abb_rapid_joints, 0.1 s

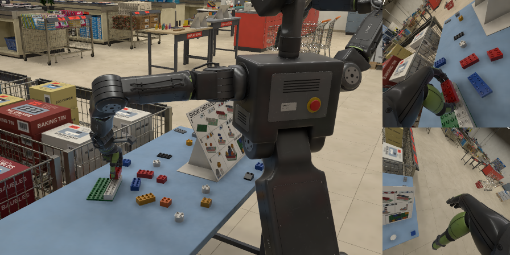R joints -19 137 37 104 110 -59 44, 481 -248 494, 0 0 -100, 100 0 0, 96, tips 15 -12 123, 21 106 124, 4 106 125, -13 107 122, -28 104 102. L joints 80 93 -123 93 133 -16 -59, 349 505 60, 0 0 -100, -94 34 0, 57, tips 14 -10 124, 23 -83 125, 6 -83 125, -10 -43 56, -22 -42 51. Torso joints 468. Base. Camera -1021 627 748, 89 -28 -35, -29 -96 2
T_ROB_R: MoveAbsJ [-18.7,136.7,37.2,104.5,109.9,-59.1,44.1], vmax, fine, tool0;
T_ROB_R: g_MoveTo 96.0;
T_ROB_R: Set_thumb [14.9,-12.0,123.1];
T_ROB_R: Set_index [21.1,105.6,124.2];
T_ROB_R: Set_middle [3.9,106.2,125.3];
T_ROB_R: Set_ring [-12.5,106.7,121.6];
T_ROB_R: Set_little [-28.2,104.4,102.2];
T_ROB_L: MoveAbsJ [80.0,92.6,-123.0,92.9,133.2,-15.9,-59.5], vmax, fine, tool0;
T_ROB_L: g_MoveTo 57.3;
T_ROB_L: Set_thumb [14.0,-10.3,124.2];
T_ROB_L: Set_index [23.4,-82.7,125.3];
T_ROB_L: Set_middle [5.9,-82.6,125.3];
T_ROB_L: Set_ring [-10.2,-42.8,56.2];
T_ROB_L: Set_little [-21.9,-41.7,50.7];
Set_torso [468.1];
Set_base [0.0,0.0,0.0];

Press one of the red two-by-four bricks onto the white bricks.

T_ROB_L: MoveAbsJ [80.0,91.4,-123.8,91.6,136.6,-16.1,-62.4], vmax, fine, tool0;
T_ROB_L: g_MoveTo 42.5;
T_ROB_L: Set_thumb [16.3,-47.4,115.3];
T_ROB_L: Set_index [22.1,-64.1,123.0];
T_ROB_L: Set_middle [5.5,-62.4,120.3];
T_ROB_L: Set_ring [-10.6,-42.3,55.8];
T_ROB_L: Set_little [-21.5,-41.7,50.6];
Set_base [-0.1,0.2,0.0];
